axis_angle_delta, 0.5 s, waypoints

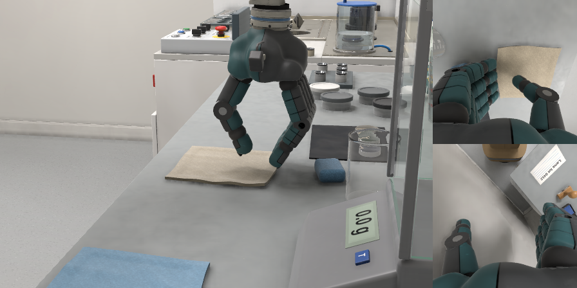R 598 11 1140, 0 0 -100, 0 100 0, 156, tips 0 -96 181, 43 93 184, 14 93 184, -14 93 184, -43 93 184. L 47 737 950, -2 -4 -100, -73 -69 4, 33, tips 0 31 180, 43 -28 183, 14 -28 183, -14 -28 183, -43 -28 183. Camera 789 168 1251, -80 52 -31, 55 84 -1

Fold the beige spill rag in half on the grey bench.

right position: 0.0 0.0 0.0; rotation: 0.65 -0.75 0.13 0.1
left position: -0.2 0.4 -0.7; rotation: 0.56 0.02 0.83 0.1; gripper: 3.3; thumb: 0.0 0.0 0.0; index: 0.0 -0.1 0.0; middle: 0.0 -0.1 0.0; ring: 0.0 -0.1 0.0; little: 0.0 -0.1 0.0
